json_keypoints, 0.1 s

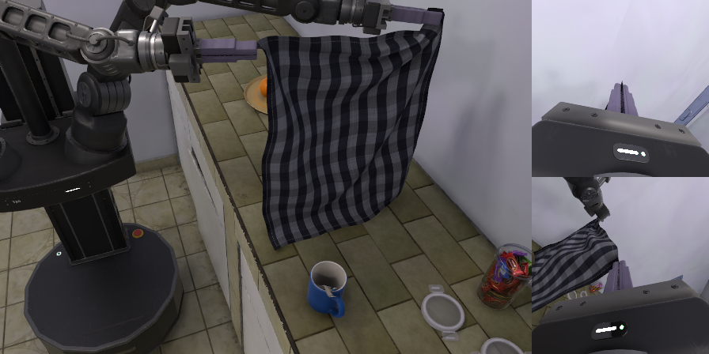R 434 475 517, 39 92 6, 19 -14 97, 1. L 418 875 516, 50 87 -3, 85 -49 20, 3. Camera 1091 252 879, -67 26 -70, 35 94 2
{"right": {"points": [387.9, 364.5, 509.4, 432.1, 476.5, 506.1, 436.3, 473.4, 526.9]}, "left": {"points": [358.2, 771.5, 519.8, 428.1, 869.7, 518.4, 408.3, 881.0, 513.8]}}

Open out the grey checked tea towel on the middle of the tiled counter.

{"right": {"points": [409.3, 370.3, 535.6, 464.9, 476.9, 540.9, 466.5, 473.2, 560.5]}, "left": {"points": [381.2, 773.7, 537.9, 456.5, 866.8, 553.2, 435.8, 881.0, 547.0]}}
